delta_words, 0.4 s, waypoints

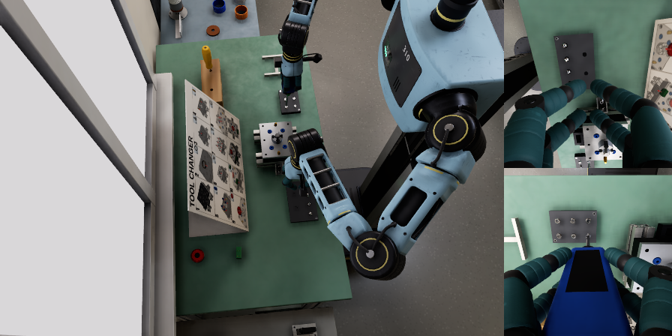R 99 1099 803, 0 100 0, 10 0 -100, 31, tips 20 -23 129, 19 24 130, -19 26 130, -19 -25 130. L 107 1073 441, 0 100 -1, -100 0 -1, 3, tips 19 10 131, 19 -10 131, -19 -9 131, -19 10 131. Base. Camera 2106, -2 91 41, 100 2 0

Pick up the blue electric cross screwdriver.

R right 1 up 4 near 1 tipaway 0 close 15t499524489i500462478m500462481r500537481 L right 0 close 1t500500499i500501500m500500500r500500500 B500500500
